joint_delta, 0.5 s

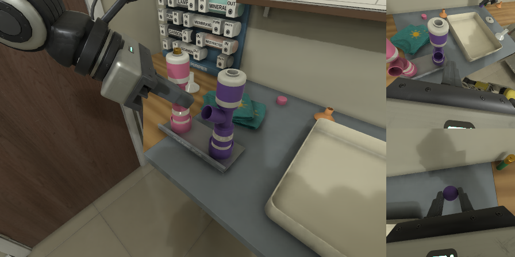R joints 111 80 -121 76 -96 47 -158, 512 -598 66, 54 -20 -82, -36 -93 0, 34. L joints 133 69 -113 138 106 -41 8, 359 100 226, 38 -67 -64, -87 -49 0, 0. Torso joints 375. Base. Head 15 43. Camera 120 22 394, 71 19 -68, 26 -97 0

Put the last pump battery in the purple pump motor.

R499499499500500499501490 L480321611265699433362500 B500500500
